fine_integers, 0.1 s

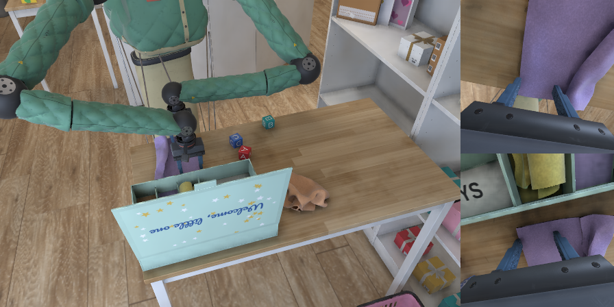R 570 -117 22, 0 0 -100, -15 -99 0, 63. L 384 -90 20, 0 0 -100, -16 -99 0, 63. Base. Camera 1492 -335 962, -67 28 -68, 42 91 -4
56962,-11701,2184,31313,-2425,-45,6294,38440,-9015,1990,-31291,2447,31,6304,0,0,0

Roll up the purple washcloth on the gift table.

56863,-11678,1505,31290,-2422,17,5842,38417,-8966,1300,-31325,2454,-33,5804,2,0,-1
